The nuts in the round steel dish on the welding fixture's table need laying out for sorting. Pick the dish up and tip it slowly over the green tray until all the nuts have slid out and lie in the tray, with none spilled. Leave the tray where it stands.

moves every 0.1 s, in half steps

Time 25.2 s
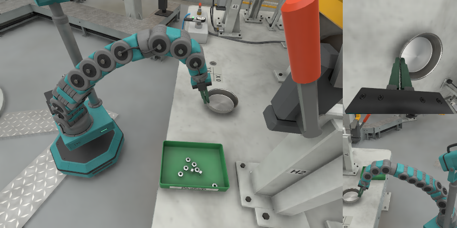C548 R549640392536593497593463493002e459579401

hold
hold
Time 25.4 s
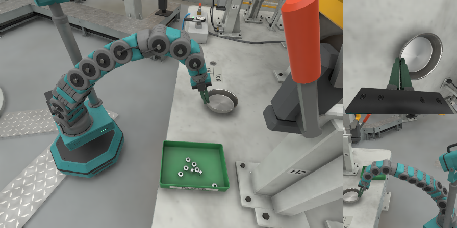C548 R549640392537593497593463493002e458579401

R499500504500498500525
hold
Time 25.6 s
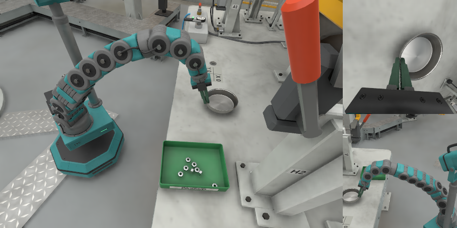C548 R549640392536593497593463493002e459579401

R499500504500500500500
hold
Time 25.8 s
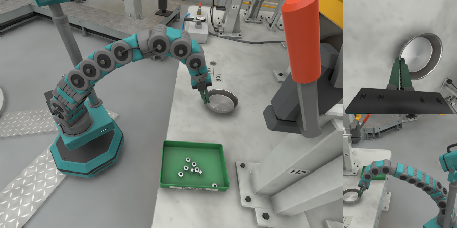C548 R549640392536593497593464493007e459579401

hold
hold
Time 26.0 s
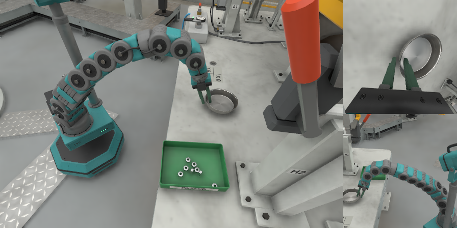C548 R549640392536593497593464493025e459579401

hold
hold
R498498503
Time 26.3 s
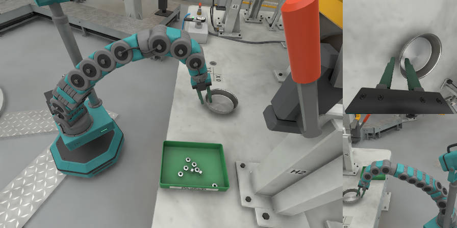C548 R549640392536593497593464493027e459579401

R493488503
R489472505
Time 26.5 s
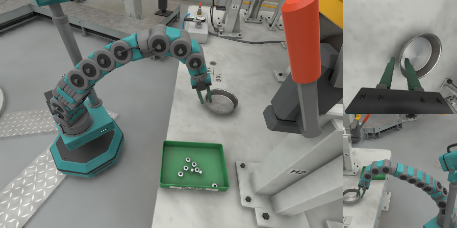C548 R549640392536593497593463493027e458579401

R479448505
R469428505500500497500
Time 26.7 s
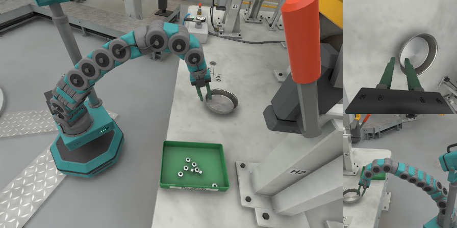C548 R547634393537593497593463493027e457576401

R468418504500500493500
R471420506500498490500
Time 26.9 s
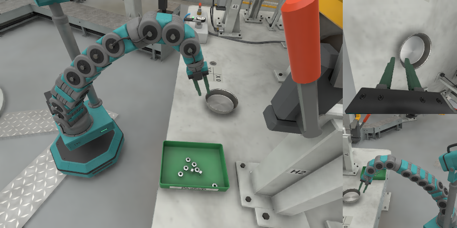C548 R543625393540592497592460493027e452572402

R478442507499498494500
R487466505
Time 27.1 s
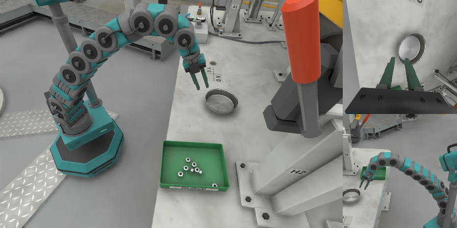C548 R541618393542591497590458493027e448568402

R493486503500500500500
R498494503
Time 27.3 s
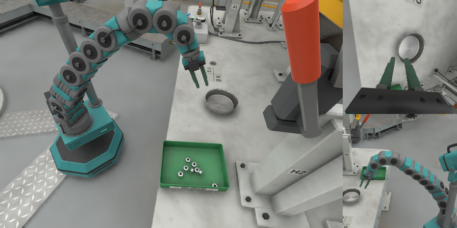C548 R540616393542591497590458493027e448568402

hold
hold
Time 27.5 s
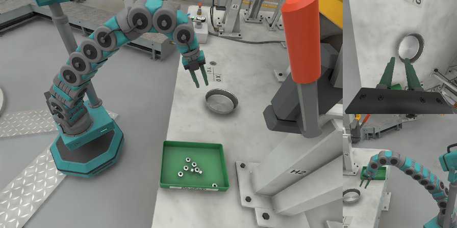C548 R540616393542591497590458493027e448568402

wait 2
R498498506
R499498509
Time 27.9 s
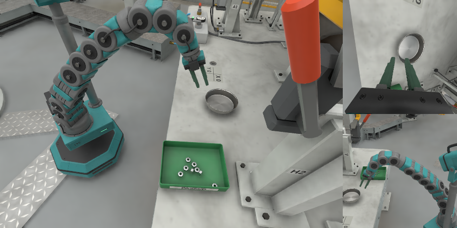C548 R540616393542591497590458493027e448568402

hold
hold
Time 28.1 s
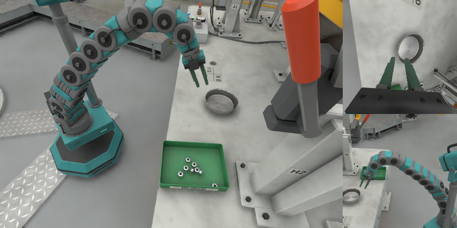C548 R540616394542591497590458493027e448568402

hold
hold
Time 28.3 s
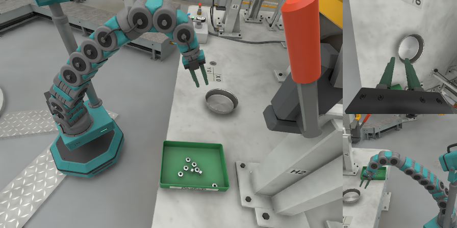C548 R540616394542591497590458493027e448568402

hold
hold
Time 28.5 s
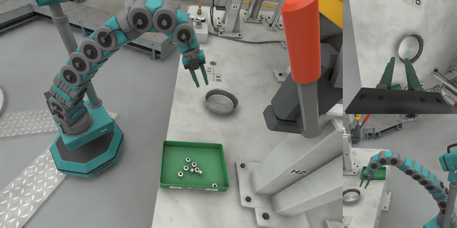C548 R540616394542591497590458493027e448568402

hold
hold
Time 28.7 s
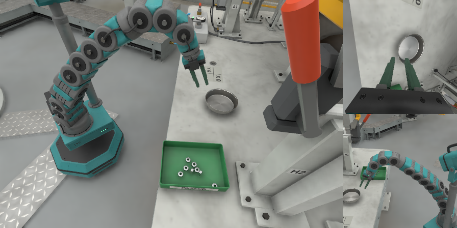C548 R540616394542591497590458493027e448568402

done
